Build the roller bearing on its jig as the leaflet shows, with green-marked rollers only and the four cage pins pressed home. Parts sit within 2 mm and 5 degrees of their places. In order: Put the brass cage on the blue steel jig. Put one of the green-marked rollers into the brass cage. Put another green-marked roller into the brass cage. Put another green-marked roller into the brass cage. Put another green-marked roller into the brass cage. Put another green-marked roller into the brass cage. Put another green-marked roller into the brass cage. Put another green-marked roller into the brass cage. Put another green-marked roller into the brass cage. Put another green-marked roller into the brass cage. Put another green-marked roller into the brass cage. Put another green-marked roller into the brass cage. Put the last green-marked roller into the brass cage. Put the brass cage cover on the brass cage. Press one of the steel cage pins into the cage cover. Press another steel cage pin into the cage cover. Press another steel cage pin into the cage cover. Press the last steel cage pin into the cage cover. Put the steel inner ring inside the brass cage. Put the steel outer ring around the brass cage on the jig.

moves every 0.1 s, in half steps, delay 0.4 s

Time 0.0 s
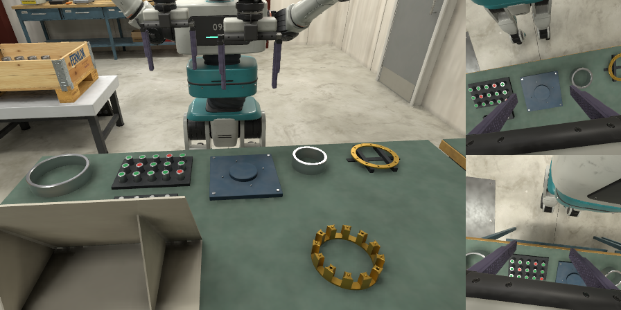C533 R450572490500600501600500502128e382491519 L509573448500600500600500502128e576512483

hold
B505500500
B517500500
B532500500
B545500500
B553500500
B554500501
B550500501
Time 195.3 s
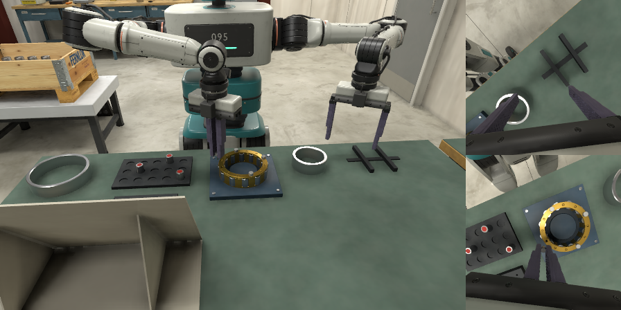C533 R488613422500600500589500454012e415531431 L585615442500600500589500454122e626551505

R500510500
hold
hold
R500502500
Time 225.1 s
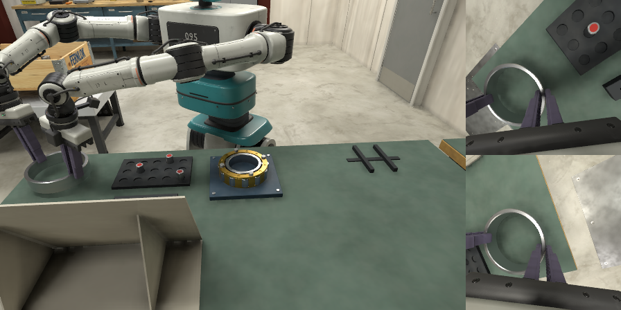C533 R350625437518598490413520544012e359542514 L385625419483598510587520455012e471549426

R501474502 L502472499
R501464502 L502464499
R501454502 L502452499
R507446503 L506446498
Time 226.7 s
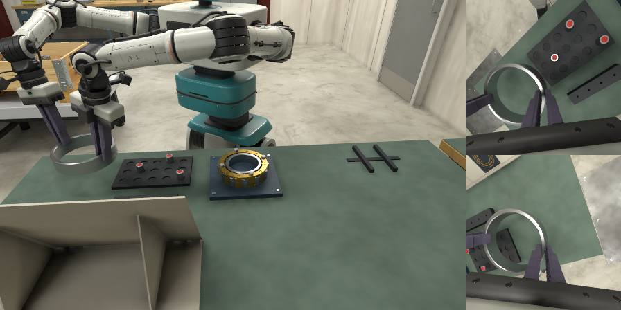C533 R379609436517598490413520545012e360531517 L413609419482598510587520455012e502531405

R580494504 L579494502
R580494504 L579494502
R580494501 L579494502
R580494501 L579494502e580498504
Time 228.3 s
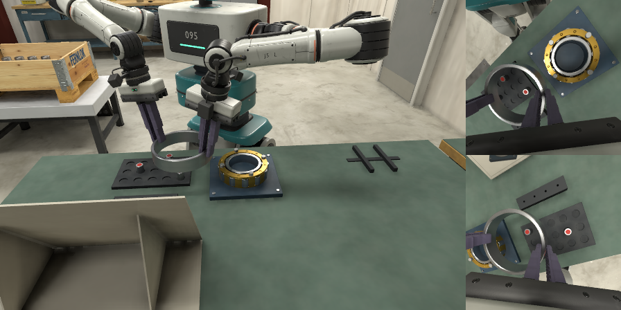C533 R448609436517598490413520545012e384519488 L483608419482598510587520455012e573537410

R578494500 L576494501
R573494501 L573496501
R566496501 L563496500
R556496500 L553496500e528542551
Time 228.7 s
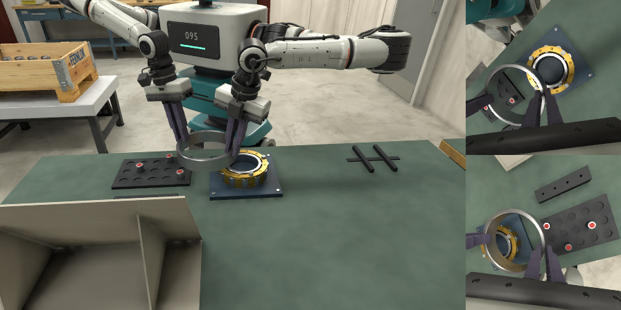C533 R466608436517598491413519544012e396517481 L500608419482598510587520455012e589547424

R542498501 L540498499
R532502500 L529502500
R519508499 L517508500
R510514500 L507512500
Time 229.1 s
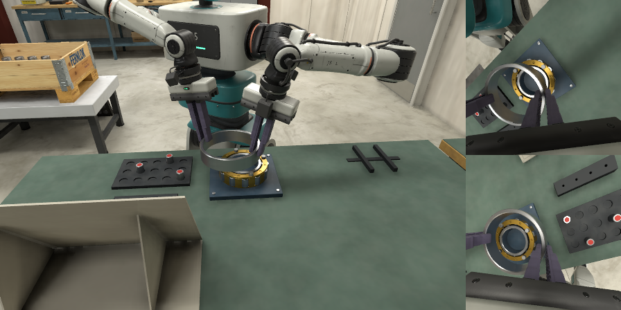C533 R481608436517598490413520545012e408517476 L516608419482598510587520455012e599557437

R503512501 L500510500
R500508500 L498506501
L498502501
hold
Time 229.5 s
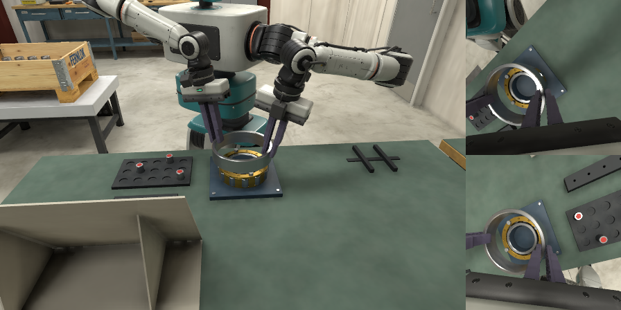C533 R487610436517598490413520544012e412519474 L521610418483598510587520455012e601560442

R503494501
hold
R501494502498502497500
L498494501
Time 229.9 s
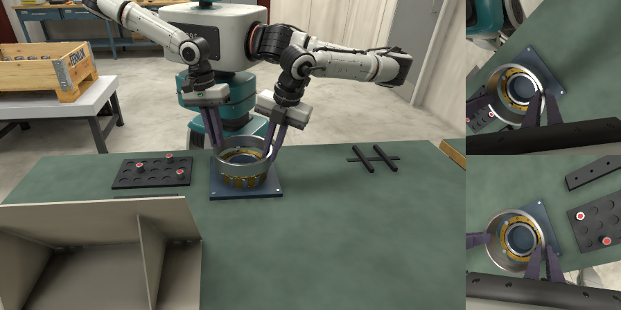C533 R487613436517598490413520544012e412519473 L521612418483598510587520455012e601560442

hold
L497492502502498503500
hold
L498494501501498504500
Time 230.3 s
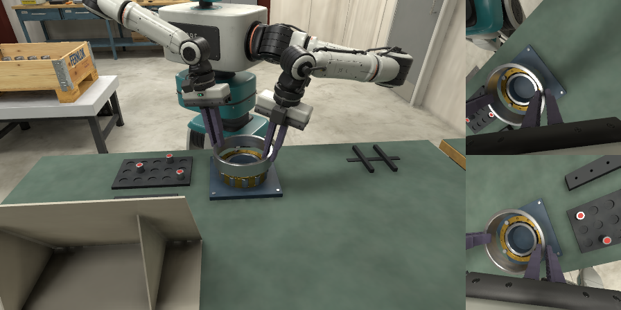C533 R487613436518598490413520545012e412519473 L521612418483598510587520455012e601560442

hold
hold
R503496501 L498496501
R504496499 L499498503
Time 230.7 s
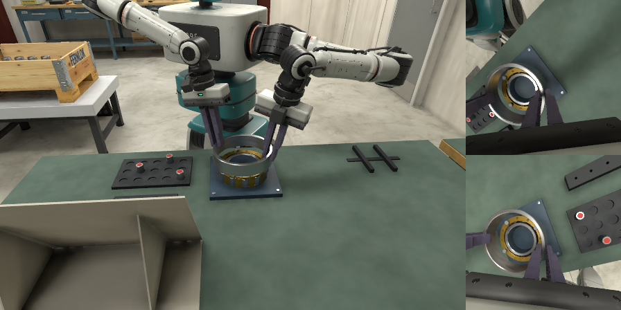C533 R487613436518598490413520545012e412519474 L521612419482598510587520455012e601560442

R504498499 L501502502
R504500499499500496500 L501504502
R503502501 L499506503
R500504500 L497506502501498502500
R500504500 L497506502
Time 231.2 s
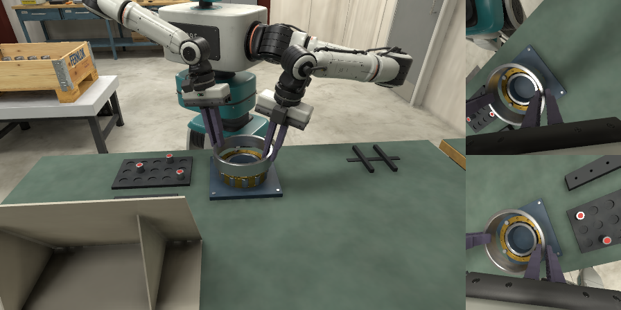C533 R487613436517598490413520545012e412519473 L521612418482598510587520455012e601560443

R502504499 L498504501
R503502501 L499502503
hold
hold
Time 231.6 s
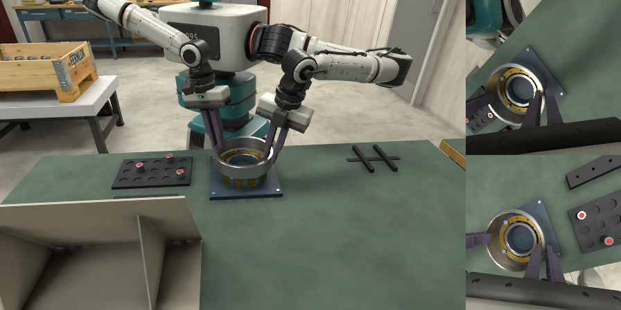C533 R487615436518598490413520544012e412520473 L522615419482598510587520455012e601560444

L498496501
hold
hold
R500496500
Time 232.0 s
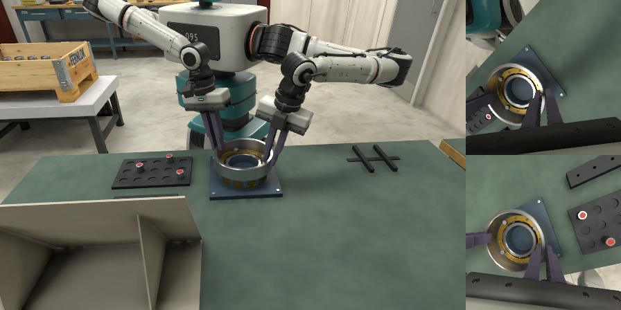C533 R487616436518598490413521544012e412521473 L522616419482598510587520455012e602560444

L497498502
R500498500
R500498500 L499498503
R503498501 L499498503
R500498500 L498500501
R500500500 L498500501
R500500500 L498500501e498508501
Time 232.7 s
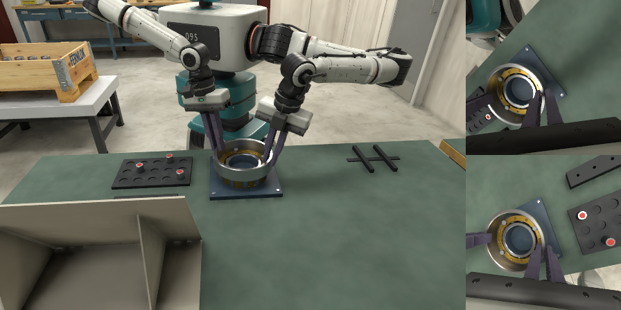C533 R487616436518598490413521544012e412521473 L522616419482598510587520456012e602560444

R500500500e506496498 L498500501
R502502499 L498502501e499504503
R502502499 L498502501
R500504500 L497504502
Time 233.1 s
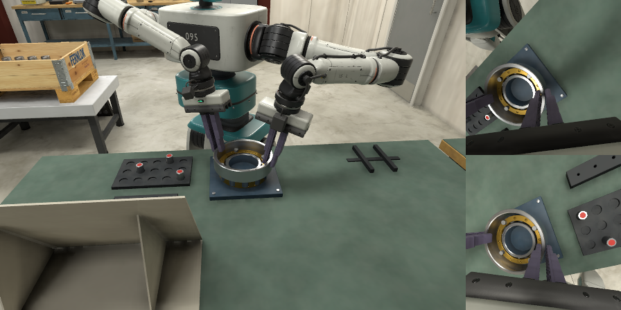C533 R487617436518598490413521544012e412522472 L522617419482598510587520456012e602561444

R500504500 L497504502
R503506501 L498506501
R503506501 L498506501
R502506499 L497506502
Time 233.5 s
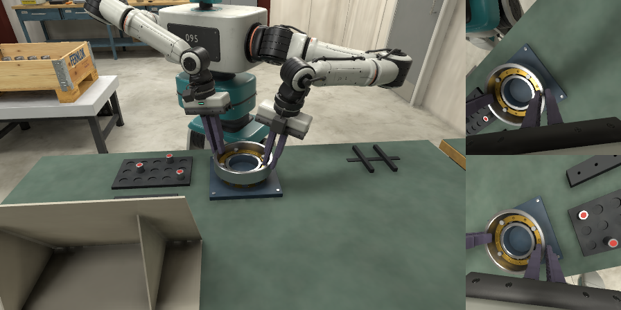C533 R487619436518598490413521544012e412522472 L522619419482598510587520456012e602561444

R500504500 L497504502
R503502501 L497502502
R503500501 L498502501
R503500501
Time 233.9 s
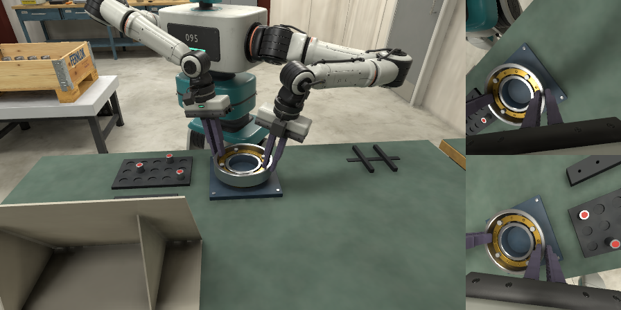C533 R487621436518598490413521544012e413523472 L522621419483598510587520456012e602561444

hold
L497496502
hold
hold
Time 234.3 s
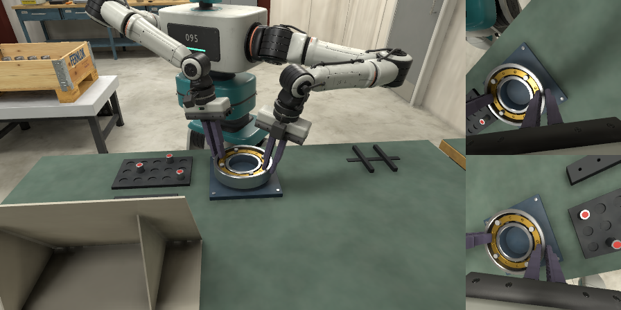C533 R487623436518598490413521544012e413524471 L522623419482598510587520455012e602561444

R503498501500500500514 L497500502501500502514
R503498501500500500510 L497500502501500502510
hold
hold
hold
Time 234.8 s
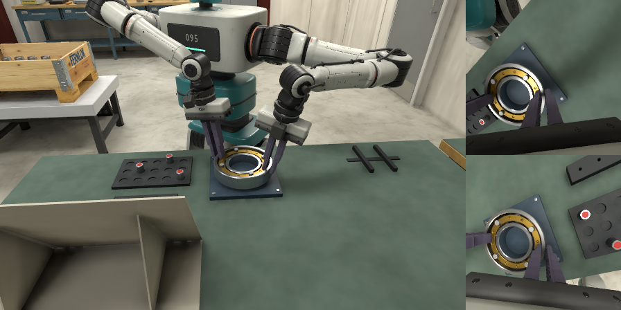C533 R487623436517598490413520544012e414524471 L522623419483598510587520455012e602560444

hold
hold
hold
hold
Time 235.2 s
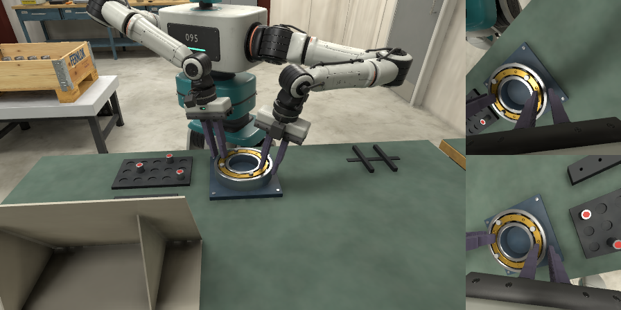C533 R487622436518598490413521544022e414524471 L521623419482598510587521455022e602560444

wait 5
L502500499
hold
hold
hold
R498494501e499488498 L503494501e502484503
R496484501 L504484499
R492470503 L507470495
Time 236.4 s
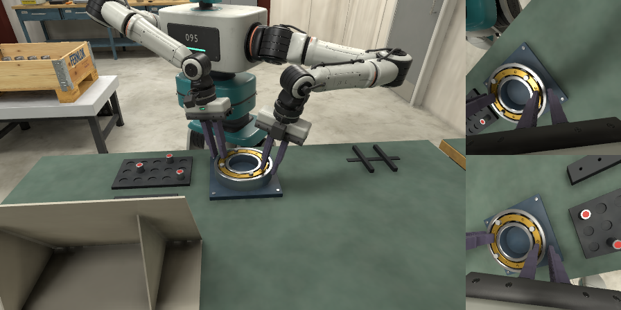C533 R487623436518598490413521544022e414524471 L521623419482598510587521455022e602560444

R487460509500500500514 L512458492500500500518
R471454515 L524450486
R457454522500500500529 L538448481500500500539
R448458526 L546448478e503516515
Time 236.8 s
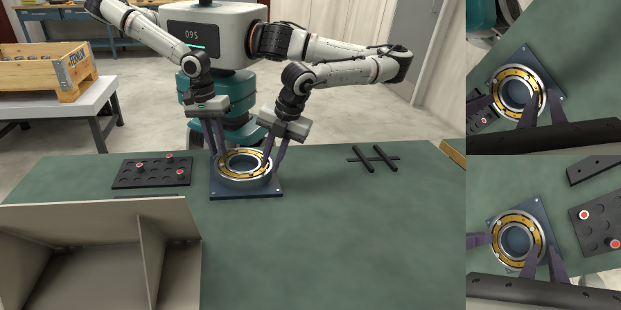C533 R486619437518598490413521544022e412521472 L522619418482598510587521455022e602559445

R443462529500500500526 L548450474499500498540
R441464531 L543458478499500498530
R443466529503500501510 L535466484502500499517
R451470524 L525478488
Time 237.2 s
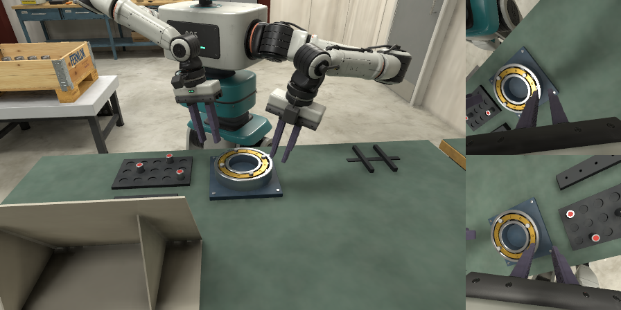C533 R478609441518598489413521544051e403515478 L530608414481598510587521456045e603561449

R460476520501500502503 L514488493e501490502
R473484514 L508494497
R484492509
R491498504
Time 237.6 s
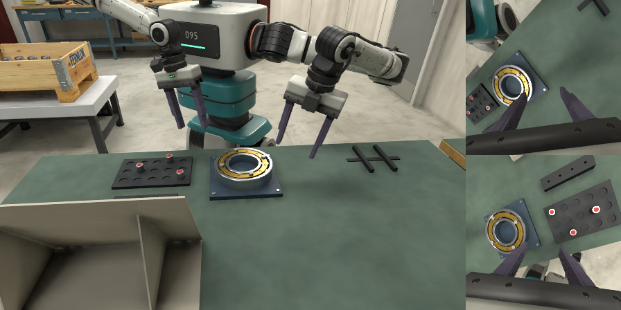C533 R465602447519598490413521545077e390511488 L538600410481598510587521456080e603562450

hold
R500500500
hold
hold
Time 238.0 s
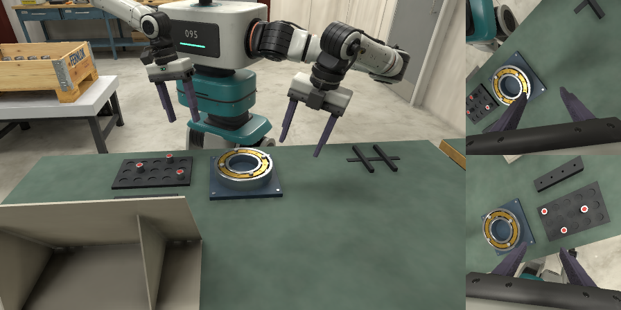C533 R461599450518598490413521545080e387509492 L539599410482598510587521456080e604561450

hold
hold
hold
hold
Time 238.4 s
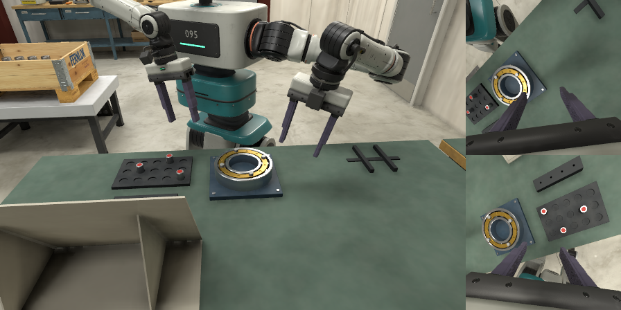C533 R461599450518598490413521545080e387509491 L539599410482598510587521456080e604561450

hold
hold
hold
hold
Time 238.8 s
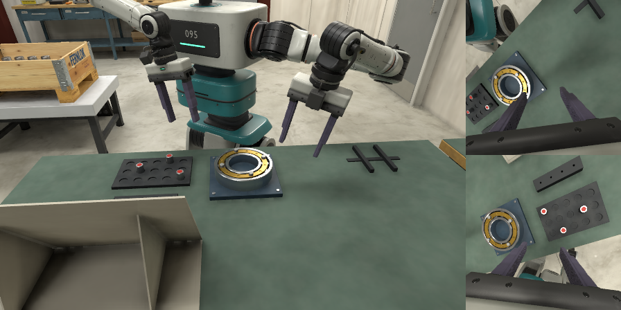C533 R461599450518598490413521545080e387509491 L539599410482598510587521456080e604561450

done
